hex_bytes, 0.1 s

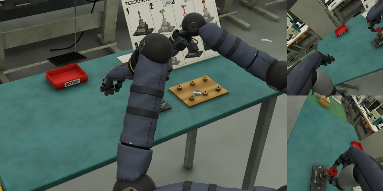R 65 740 1128, 0 100 0, -100 0 -9, 10, tips 15 29 125, 16 65 125, 7 44 63, -10 42 56, -22 42 50. L -22 624 865, 0 100 0, 67 0 -74, 96, tips 15 12 123, 21 -106 124, 4 -106 125, -13 -107 122, -28 -104 102. Base. Camera 852, 1 58 82, 100 -3 0

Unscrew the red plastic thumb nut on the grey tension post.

800800800800800800E117F573B8327E98AD82A800800800800800800800800800800800800800800800000800800800800800800800800800800800800800800800800800800
